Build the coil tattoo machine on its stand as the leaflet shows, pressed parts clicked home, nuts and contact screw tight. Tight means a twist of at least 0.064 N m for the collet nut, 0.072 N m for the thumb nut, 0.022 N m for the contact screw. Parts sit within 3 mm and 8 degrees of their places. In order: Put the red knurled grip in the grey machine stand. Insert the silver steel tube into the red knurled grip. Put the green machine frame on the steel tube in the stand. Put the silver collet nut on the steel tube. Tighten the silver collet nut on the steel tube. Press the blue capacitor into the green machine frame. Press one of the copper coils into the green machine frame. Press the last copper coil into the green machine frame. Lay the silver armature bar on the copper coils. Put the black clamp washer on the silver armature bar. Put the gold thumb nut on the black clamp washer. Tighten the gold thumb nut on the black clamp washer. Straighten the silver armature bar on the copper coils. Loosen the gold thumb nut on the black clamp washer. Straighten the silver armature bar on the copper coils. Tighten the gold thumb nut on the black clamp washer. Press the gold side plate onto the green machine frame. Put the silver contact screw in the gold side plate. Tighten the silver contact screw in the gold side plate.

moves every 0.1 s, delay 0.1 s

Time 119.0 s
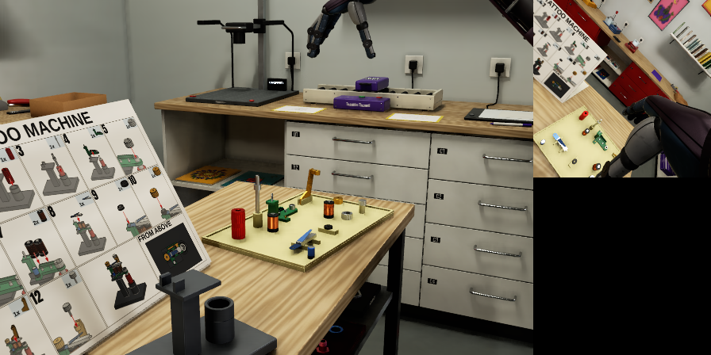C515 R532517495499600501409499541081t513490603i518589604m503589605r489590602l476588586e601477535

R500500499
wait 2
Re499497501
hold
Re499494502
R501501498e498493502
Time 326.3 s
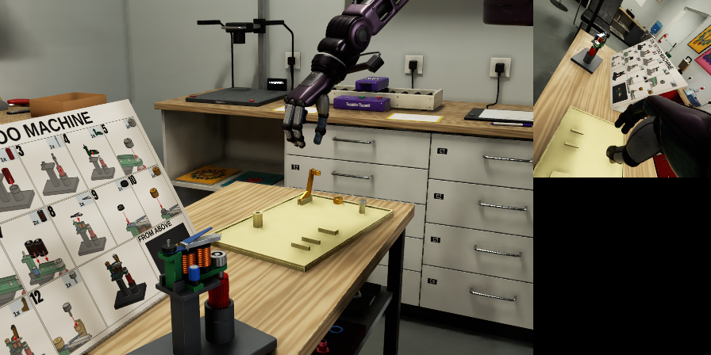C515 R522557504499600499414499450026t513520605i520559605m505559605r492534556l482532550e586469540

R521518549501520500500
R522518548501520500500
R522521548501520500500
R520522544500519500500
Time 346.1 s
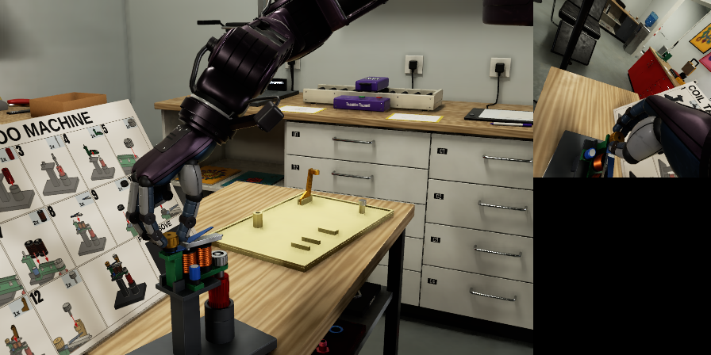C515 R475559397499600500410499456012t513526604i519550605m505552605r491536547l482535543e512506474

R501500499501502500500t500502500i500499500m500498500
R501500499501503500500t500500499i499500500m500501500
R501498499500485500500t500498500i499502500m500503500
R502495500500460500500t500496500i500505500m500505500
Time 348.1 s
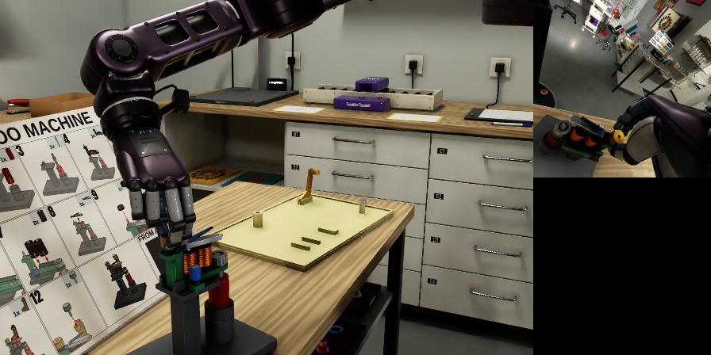C515 R475560398501600499554499416013t513527603i520552605m505552604r492534553l482533549e508497456

R501499499501512501500t502520493i498489497m500492497r500500498l501500498
R501499499501531501500r500500498e499499538
R501500500500544501500r500500498l500500498e499497547
R501500500499547501500t502520492i498489496r500500498l500500498
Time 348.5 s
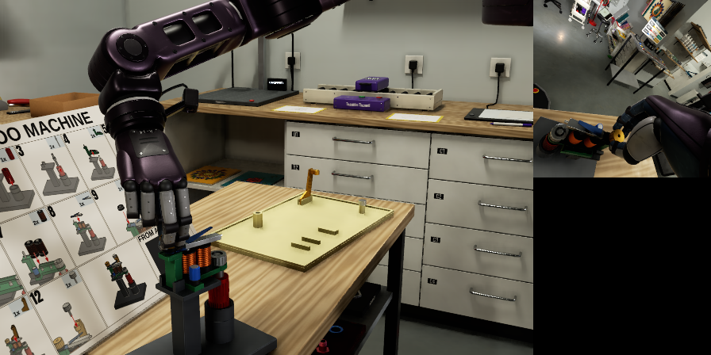C515 R475560398500600500530501404012t513527604i520552605m505551604r492534551l483533547e507496468

R501500500499546500500
R502500499499543500500r500501498l500500498e502498521
R503500498500542499500e509515514
R502499498500544500500e512525507
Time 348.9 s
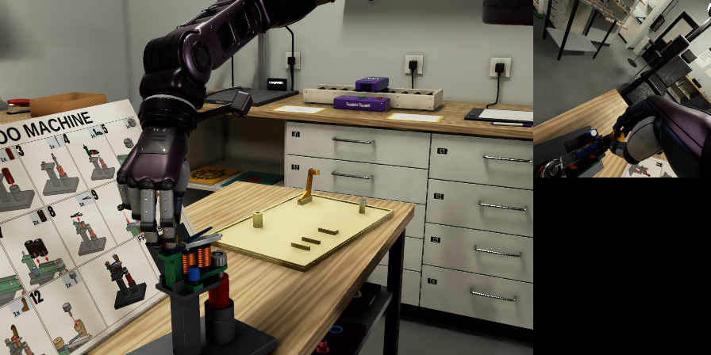C515 R475560397499600500468500405011t512528604i520551605m505551604r492534549l482533544e509497477

R501499499500548501500
R500499499500550501500t504518493i498490496r500501499l500501499
R500499499500547501500t503513496i498493498m500494498e507518482
R500499498500533501500t501504499i500498499m500498499r500500499l501500500
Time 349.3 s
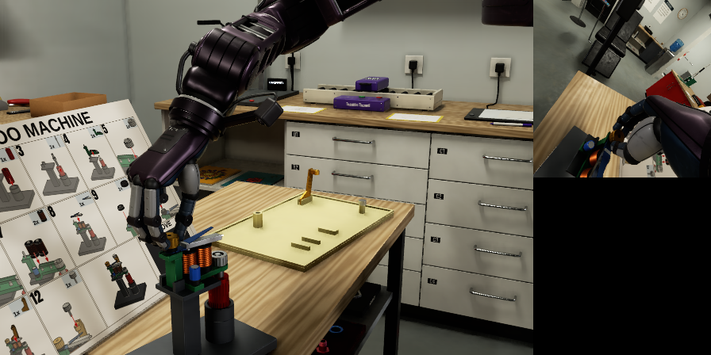C515 R475559397500600500417500444011t511528604i520552605m505551604r492535548l482534543e513506474

R500498499501511501500t500499500i500501500m500501500r500499501l500499501
R500496499501479500500t500497500i500503500m500504500
R500494500501455500500t500495500i500506500m500506500
R500495500500449500500t501491500i500509500m500510500r500499502l500500501
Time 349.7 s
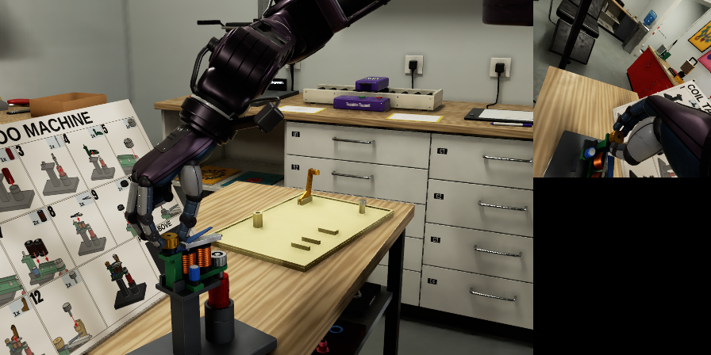C515 R475559397499600500418500443017t511524604i520554605m505554605r492534549l482533544e511503476

R500497500500453500500m500507500r500500505l500501503
R499499500500456500500l500500503
R499499499500458500500r500500503
R499499499500458500500r500500503l501499503
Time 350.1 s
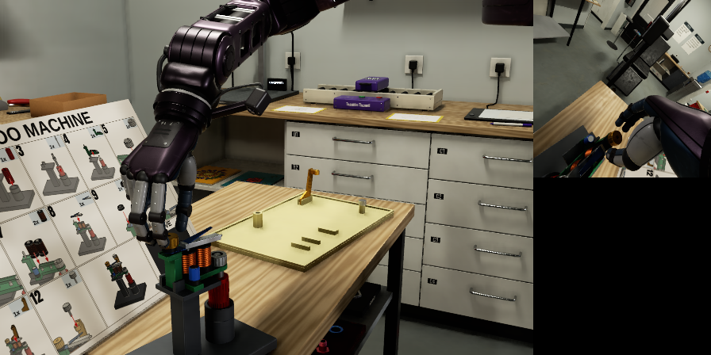C515 R475558397499600500469500405033t512517604i520562605m505562605r492534553l482533547e508495477

R500500499500456499500l501500503
R502503499500450499500
R502505498499447500500t501504500i500496500m500496500
R503504497499463500500t501505501i500495501m500496501
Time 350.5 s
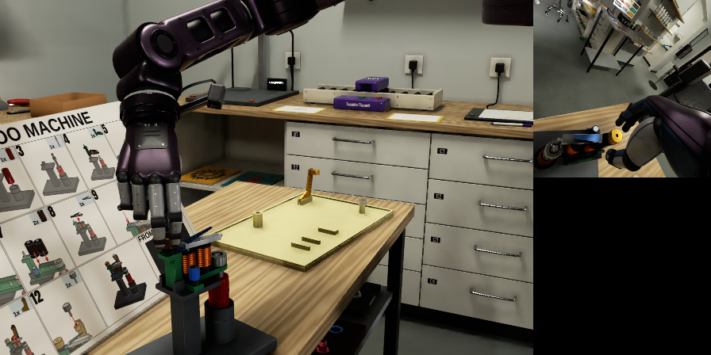C515 R475559398500600500533500406033t512516604i520562605m505562605r492534555l482533550e507497462

R503501498500484500500t501508499i499497499m500497499r500500499l500500499
Rt500507500i500495500m500496500r499500500l500499500
Rt500504500i500494500m500495500
R501500500i500497501m500497501r500500501l500500501
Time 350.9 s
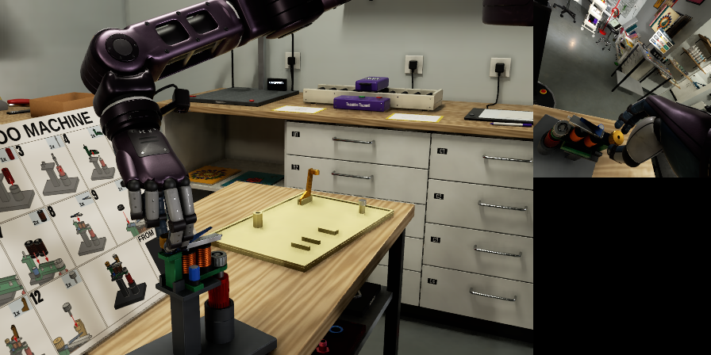C515 R475559398500600499554499416020t513524604i520556605m505557605r492534555l482533550e507497457

Rt500502500i500496500m500496500
Rm500499499
Rt501511497i499493498m500494498r500500498l500500498
Rt502520493i498490496m500491496
